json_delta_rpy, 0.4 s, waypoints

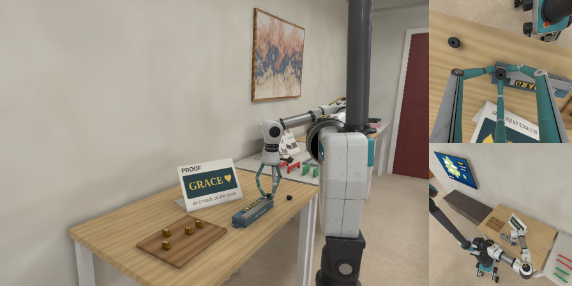R 230 -422 59, 0 0 -100, 62 78 0, 31, tips 0 -22 199, 19 11 200, -19 11 199. Base. Camera 160 769 544, 26 -94 -21, -96 -26 0

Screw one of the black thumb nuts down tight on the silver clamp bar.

{"arm": {"position": {"x": 0.1, "y": 0.2, "z": -0.1}, "rotation": {"roll": 0.1, "pitch": 0.0, "yaw": 62.3}, "thumb": {"thumb_x": 0.0, "thumb_y": -0.1, "thumb_z": 0.0}, "index": {"index_x": -0.3, "index_y": -0.2, "index_z": -0.1}, "middle": {"middle_x": -0.5, "middle_y": 0.5, "middle_z": 0.0}}, "base": {"forward": 0.0, "left": 0.1, "turn_left": 0.0}}
